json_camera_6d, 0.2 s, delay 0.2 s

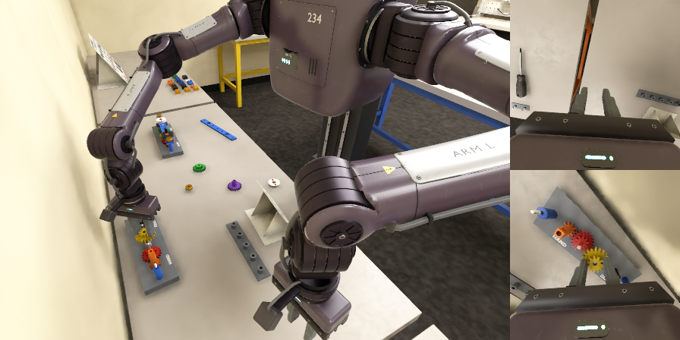R -311 170 801, 0 80 60, -98 -11 15, 29. L 78 255 474, -1 80 60, -60 -48 63, 28. Base. Camera 699, 0 -80 -60
{"right": {"position": [-0.311, 0.170, 0.801], "rotation": [-0.186, 0.588, -0.787, -0.983, -0.115, 0.146], "gripper": 0.029}, "left": {"position": [0.078, 0.255, 0.474], "rotation": [-0.796, 0.358, -0.487, -0.605, -0.481, 0.635], "gripper": 0.028}, "base": [0.000, 0.000, 0.000]}

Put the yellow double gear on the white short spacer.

{"right": {"position": [-0.311, 0.177, 0.806], "rotation": [-0.186, 0.589, -0.787, -0.983, -0.116, 0.145], "gripper": 0.000}, "left": {"position": [0.077, 0.255, 0.474], "rotation": [-0.796, 0.358, -0.487, -0.605, -0.480, 0.635], "gripper": 0.028}, "base": [0.000, 0.000, 0.000]}
